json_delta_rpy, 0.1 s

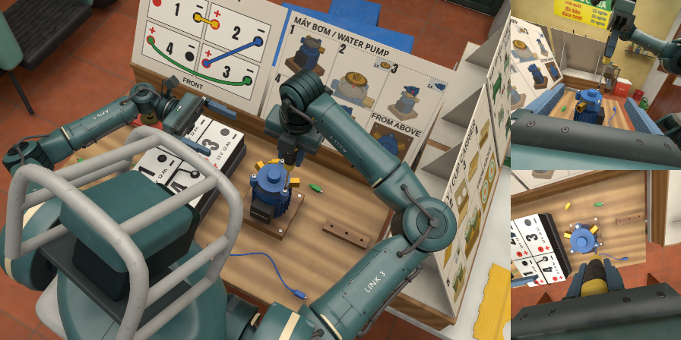R 439 -62 319, 1 0 -100, 1 -100 0, 29. L 465 129 243, 0 -100 -1, -100 0 1, 110. Base. Camera -98 -231 1163, 48 22 -85, 47 -88 3

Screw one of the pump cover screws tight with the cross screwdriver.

{"right": {"position": {"x": 0.0, "y": 0.0, "z": -1.0}, "grip": 0.00}}
